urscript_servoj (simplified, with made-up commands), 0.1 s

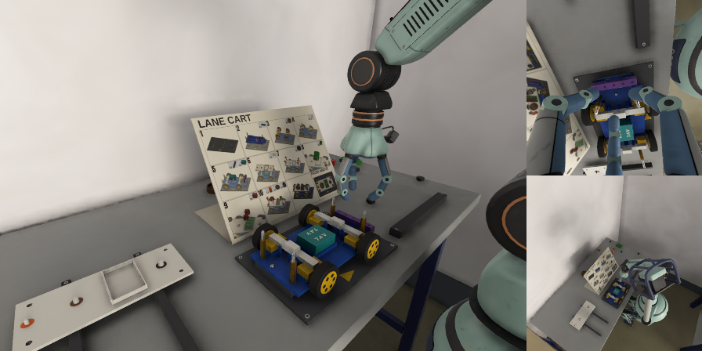R joints 4 -15 136 1 48 -143, 252 -18 112, 0 0 -100, -75 66 0, 50, tips 0 -33 147, 28 16 147, -28 16 147. Torso joints 165. Base. Camera -20 488 360, 71 -60 -37, -64 -77 0
servoj([0.0705, -0.2701, 2.3815, 0.0173, 0.8401, -2.4995])
rq_move(166)
set_thumb([0.000, -0.033, 0.147])
set_index([0.028, 0.016, 0.147])
set_middle([-0.028, 0.016, 0.147])
set_torso([0.165])
set_base([0.000, 0.000, 0.0000])

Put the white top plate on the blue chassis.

servoj([-0.0192, -0.2799, 2.3263, -0.0129, 0.9109, -2.1390])
rq_move(54)
set_thumb([0.000, -0.068, 0.146])
set_index([0.059, 0.034, 0.146])
set_middle([-0.059, 0.034, 0.146])
